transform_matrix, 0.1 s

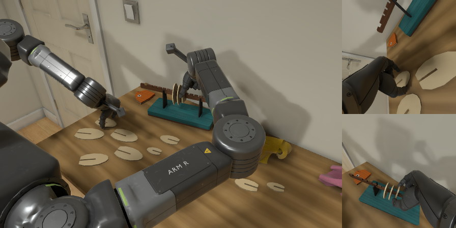R 664 -43 115, -7 41 -91, 99 17 0, 22, tips 15 20 124, 15 72 125, 7 43 71, -10 41 64, -21 39 57. L 475 171 18, -6 34 -94, -99 -17 0, 32, tips 15 -14 125, 15 -78 125, 6 -43 70, -10 -41 62, -22 -40 56. Base. Camera -17 -486 604, 65 49 -59, 58 -82 -4
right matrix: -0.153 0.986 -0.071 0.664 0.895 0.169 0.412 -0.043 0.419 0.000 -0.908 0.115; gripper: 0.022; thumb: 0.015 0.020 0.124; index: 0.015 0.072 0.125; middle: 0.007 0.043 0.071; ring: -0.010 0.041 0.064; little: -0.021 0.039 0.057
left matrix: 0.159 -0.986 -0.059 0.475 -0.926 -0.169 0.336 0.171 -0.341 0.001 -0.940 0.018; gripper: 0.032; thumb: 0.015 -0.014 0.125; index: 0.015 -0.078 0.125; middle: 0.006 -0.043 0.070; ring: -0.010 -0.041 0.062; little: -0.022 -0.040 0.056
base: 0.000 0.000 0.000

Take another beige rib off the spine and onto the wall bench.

right matrix: -0.154 0.985 -0.071 0.663 0.895 0.170 0.413 -0.043 0.419 0.000 -0.908 0.151; gripper: 0.008; thumb: 0.015 0.023 0.124; index: 0.015 0.069 0.124; middle: 0.007 0.043 0.069; ring: -0.010 0.041 0.063; little: -0.021 0.040 0.056
left matrix: 0.164 -0.986 -0.043 0.483 -0.949 -0.170 0.267 0.164 -0.270 -0.003 -0.963 0.045; gripper: 0.036; thumb: 0.015 -0.012 0.125; index: 0.015 -0.082 0.125; middle: 0.006 -0.043 0.073; ring: -0.010 -0.041 0.064; little: -0.022 -0.040 0.058
